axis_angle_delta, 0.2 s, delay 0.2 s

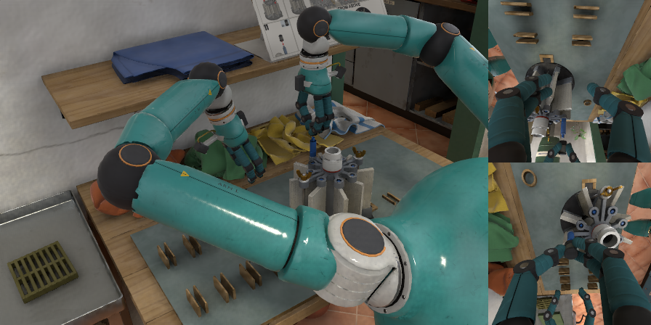R 481 -17 256, 0 0 -100, -100 0 0, 8, tips 0 -14 145, 12 12 147, -12 11 146. L 490 161 207, 0 -30 -95, 100 -1 1, 53, tips 0 36 145, 12 -35 147, -12 -35 147. Base. Camera -257 574 753, 74 -41 -53, -51 -86 -6

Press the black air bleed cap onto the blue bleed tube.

right position: 0.0 0.0 -0.5; rotation: -0.02 1.00 -0.01 1.0; gripper: 0.0; thumb: 0.0 0.8 -0.4; index: 0.0 -0.6 -0.3; middle: 0.0 -0.6 -0.3
left position: 0.0 0.0 0.0; gripper: 5.4; thumb: 0.0 0.0 0.0; index: 0.0 0.0 0.0; middle: 0.0 0.0 0.0
